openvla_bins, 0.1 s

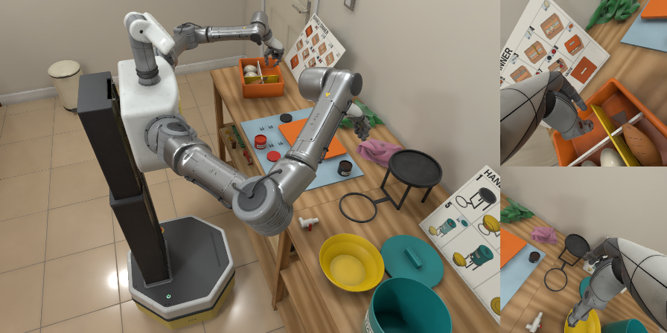R 260 -89 1028, -1 70 72, 96 -20 20, 104, tips 9 -10 133, 25 112 135, 7 113 135, -11 113 131. L 107 -518 1784, -20 56 81, -98 -10 -17, 11, tips 15 -31 134, 16 -69 135, 7 -47 80, -11 -44 71. Base. Camera 1919, 0 -69 -72

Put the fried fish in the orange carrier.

128 128 128 128 128 128 255 128 128 128 128 128 128 128 128 128 128 128 128 128 135 127 123 120 139 30 128 128 128 128 128 128 128 128 128 128 128 128 128 128 128
